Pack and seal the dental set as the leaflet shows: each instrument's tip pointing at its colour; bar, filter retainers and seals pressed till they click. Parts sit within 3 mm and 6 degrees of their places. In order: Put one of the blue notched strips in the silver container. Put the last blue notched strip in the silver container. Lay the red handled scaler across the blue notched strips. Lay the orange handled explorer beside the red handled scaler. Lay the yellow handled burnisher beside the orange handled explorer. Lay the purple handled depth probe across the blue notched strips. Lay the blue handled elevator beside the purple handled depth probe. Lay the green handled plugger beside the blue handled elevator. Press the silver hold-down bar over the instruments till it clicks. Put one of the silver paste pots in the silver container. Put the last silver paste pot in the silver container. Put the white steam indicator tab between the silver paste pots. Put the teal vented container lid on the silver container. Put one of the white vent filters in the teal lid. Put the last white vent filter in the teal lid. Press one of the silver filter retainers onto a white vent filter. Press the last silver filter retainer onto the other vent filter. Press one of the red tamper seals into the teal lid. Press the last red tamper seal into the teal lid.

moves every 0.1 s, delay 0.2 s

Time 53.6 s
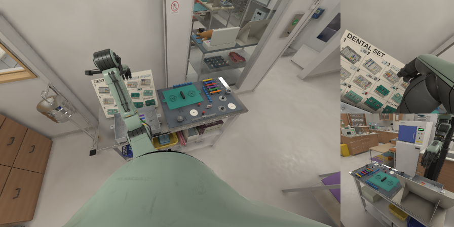C555 R435624391500600500489500599115t519487648i527625649m505626650r484626645e469632312

hold
B500500498
B500500493
B500500485
B500500478
R502500501 B500500471
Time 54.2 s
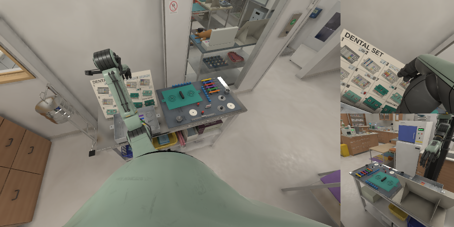C555 R435624391500600500489500599115t519487648i527625649m505626650r484626645e468632312

B500500465
B500500459
B500500454
B500500448
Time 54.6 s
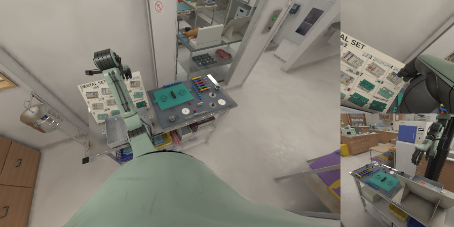C555 R435624391500600500489500599115t519487648i527625649m505626650r484626645e467632312

R501500500 B500500444
B500500441
B500500438
B500500435
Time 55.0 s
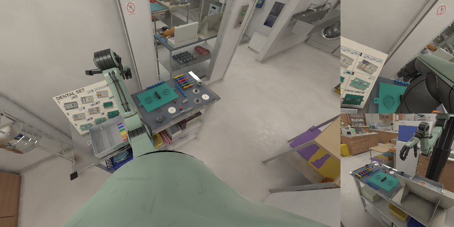C555 R435624391500600500489500599115t519487648i527625649m505626650r484626645e467632312

B500500434
R501499500 B500500434
B500500434
B500500435
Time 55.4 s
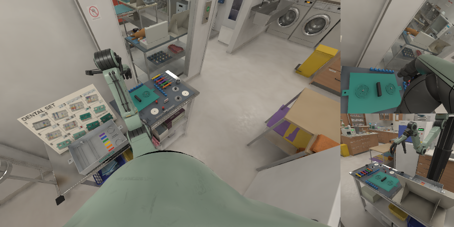C555 R435624391500600500489500599115t519487648i527625649m505626650r484626645e467632312

B500500436
B500500439
B500500443
B500500446
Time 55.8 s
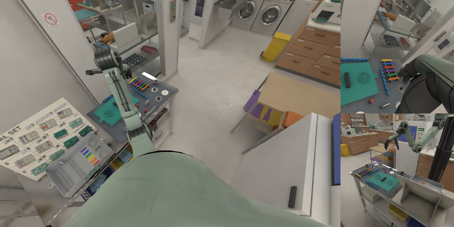C555 R435624392500600500489500599115t519487648i527625649m505626650r484626645e467632312

B500500450
R499500499 B500500456
B500500462
B500500468
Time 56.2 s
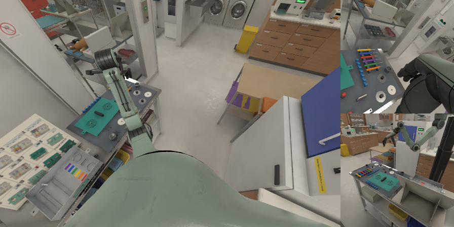C555 R435624391500600500489500599115t519487648i527625649m505626650r484626645e467632312

B500500475
B500500482
R498500499 B500500489
hold
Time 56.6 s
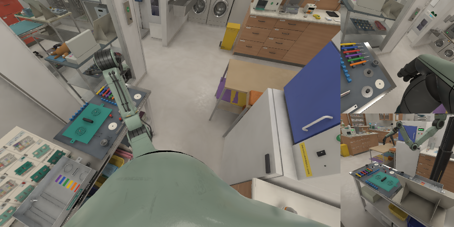C555 R435624391500600500489500599115t519487648i527625649m505626650r484626645e468632312

B505500499
R500500500 B513500500
B522500501
B531500501
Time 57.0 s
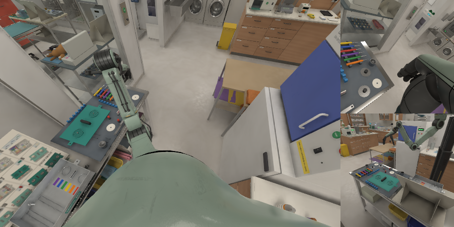C555 R435623391500600500489500599115t519487648i527625649m505626650r484626645e469632313

B539500500
B545500500
B551500501
B555500501
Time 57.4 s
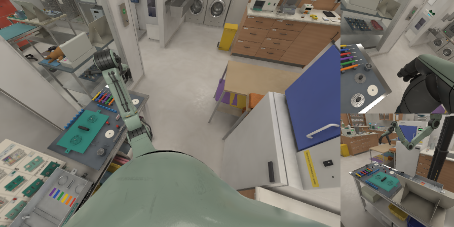C555 R435624391500600500489500599115t519487648i527625649m505626650r484626645e469632310

B558500500
B560500500
B560500500
B558500500
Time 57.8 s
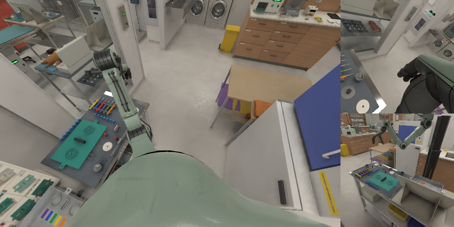C555 R435624391500600500489500599115t519487648i527625649m505626650r484626645e469632309

B554500501
B550500501
B544500500
B538500500
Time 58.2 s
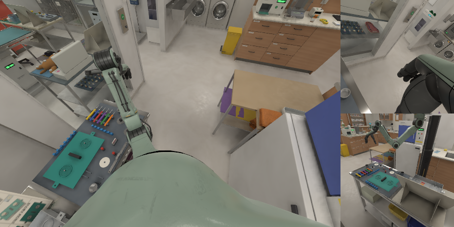C555 R435624391500600500489500599115t519487648i527625649m505626650r484626645e469632309

B530500500
B521500500
B512500500
B504500501
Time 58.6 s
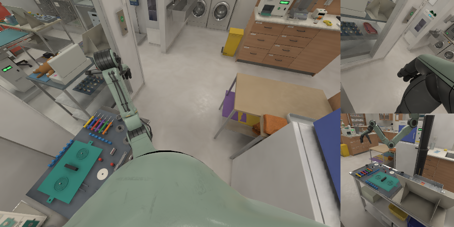C555 R435624391500600500489500599115t519487648i527625649m505626650r484626645e469632312

B500500505
B499500512
B500500521
R499501501 B500500528
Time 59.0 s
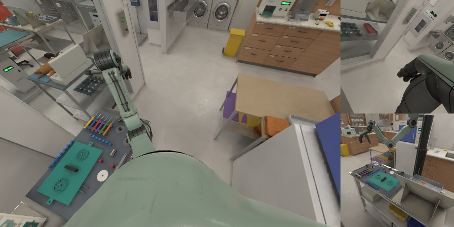C555 R435624391500600500489500599115t519487648i527625649m505626650r484626645e469632313

B500500534
R499500499 B500500540
R499499498 B500500545
B500500550
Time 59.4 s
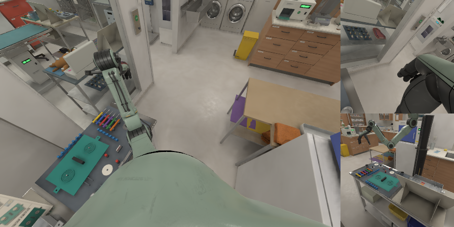C555 R435624391500600500489500599115t519487648i527625649m505626650r484626645e469632312

B500500555
B500500560
R499500500 B500500562
B500500564
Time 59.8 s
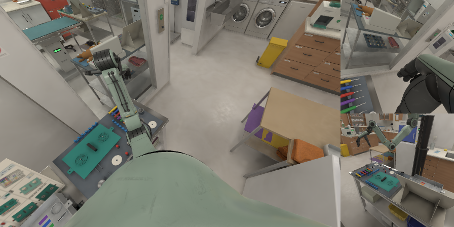C555 R435624391500600500489500599115t519487648i527625649m505626650r484626645e470632313

B500500566
B500500567
B500500566
B500500565
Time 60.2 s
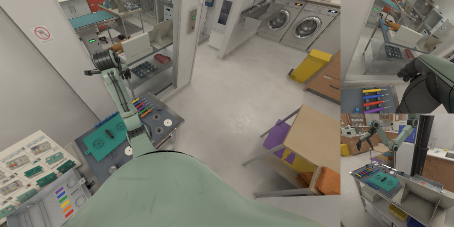C555 R434624391500600500489500599115t519487648i527625649m505626650r484626645e470632313

B500500564
B500500561
B500500558
B500500553
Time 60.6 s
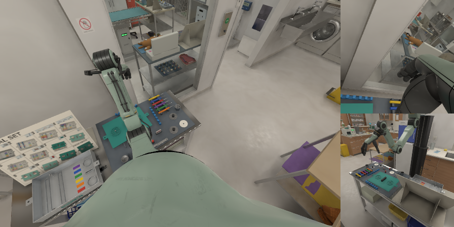C555 R434624391500600500489500599115t519487648i527625649m505626650r484626645e470632313

B500500548
R501500500 B500500543
B500500538
B500500532
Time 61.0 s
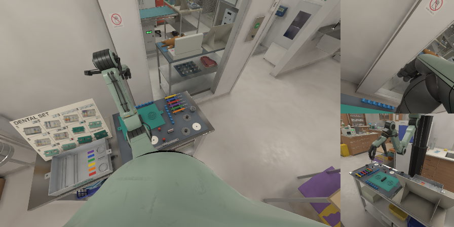C555 R434624391500600500489500599115t519487648i527625649m505626650r484626645e470632313

R501500500 B500500525
B500500517
R502500501 B500500510
hold
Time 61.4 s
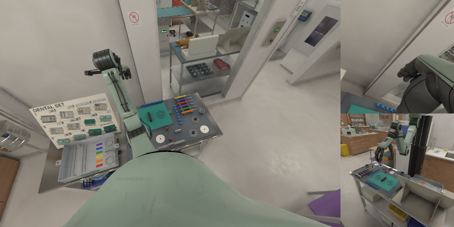C555 R435624391500600500489500599115t519487648i527625649m505626650r484626645e469632313

hold
B500500500
Ri499500500m500497500
Ri497500500m500477497r500485501
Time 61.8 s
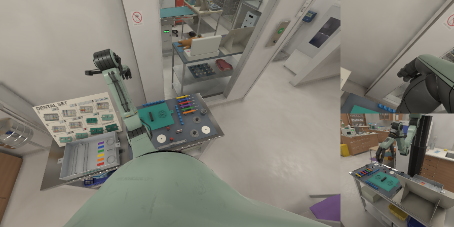C555 R435624391500600500489500599115t519487648i527625649m505626650r484626645e468632312

Ri495500500m501444479r500454492
Ri494500499m502434451r502428461
Rm502453446r503439441
Ri497502499m502481462r503469448
hold
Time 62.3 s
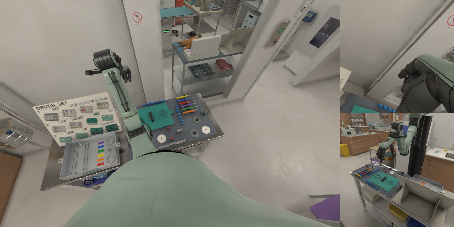C555 R435624391500600500489500599091t519487648i522623649m506571629r484578636e469632312

Rm500499495r500499491
Rt500501500i500499500m500500498r500501494
R508507503499505500500t500504501i500494501
R518515508498512500500t500507501i500491501
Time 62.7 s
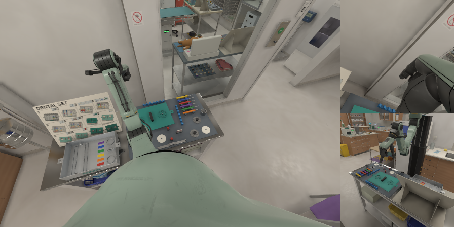C555 R435624391500600500489500599082t520487647i520625648m508552591r487547584e469632312

R525521511498516500500t500509501i500490501
R529523512498517500500t500511500i500490500
R530524510499518500500t500511500i500490500
R530523509499518500500t500511500i500490500
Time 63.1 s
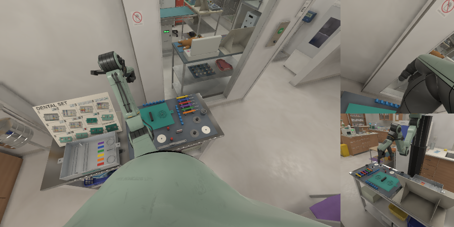C555 R442630394500600498504502600071t520494649i520615650m508552590r487548580e471634312

R531524508499518499500t500511500i500490500
R532524508500518499500t500511500i500489500
R533524507501518498500t500511500i500489500
R534524505501518498500t500510500i500489500
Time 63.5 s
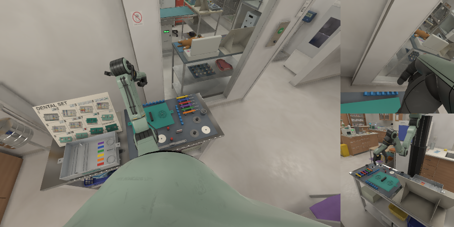C555 R455640398498600495532505595051t520507649i520603650m508552590r487548580e476637310

R534525503501518498500t500510500i500489500
R535525503501517497500t499509500i500488500
R536525502501517497500t500510500i501489500
R536525500502518497500t500510500i500496500
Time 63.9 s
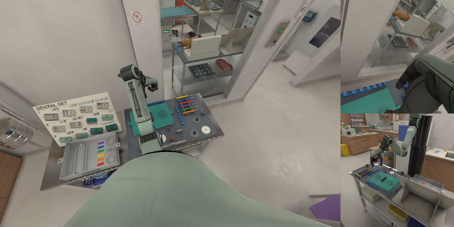C555 R470651401499600497557503582031t520520649i520589650m508552590r487548580e481640308

R537526498503518496500t500509500i500496500
R537526497503517495500t500503499i500494499m500500499
R538526496503517495500t500499500i500499500m500501500
R539527494504517495500t500501500i500499500
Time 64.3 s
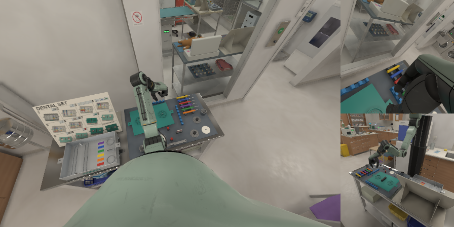C555 R487663401503600499577498564015t520532649i520580650m508552590r487548580e486644305

R540528493504517494500t501509498i501493498m500500499r500500499
R540530491504516493500t500500501i500501500m500499500r500500499
R537531490504514493500t500501500i500501500r500500501
R533532489504513494500t500506499i501495499m500500499r500500499
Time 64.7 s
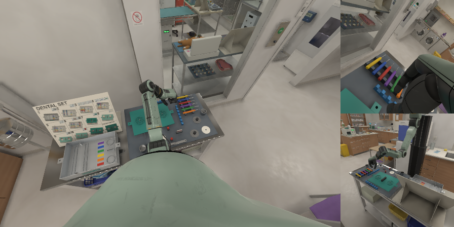C555 R505675399511599502591489541011t520534648i521577650m508553589r487548580e491647301

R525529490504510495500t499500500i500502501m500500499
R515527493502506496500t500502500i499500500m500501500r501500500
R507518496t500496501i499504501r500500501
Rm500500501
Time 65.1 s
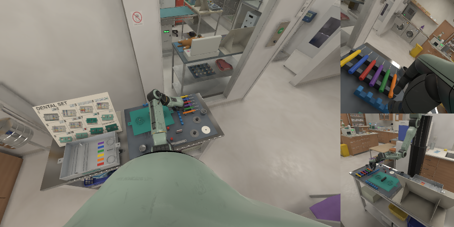C555 R520689395520598505595479522004t520539648i522573649m508552588r487548579e494650297

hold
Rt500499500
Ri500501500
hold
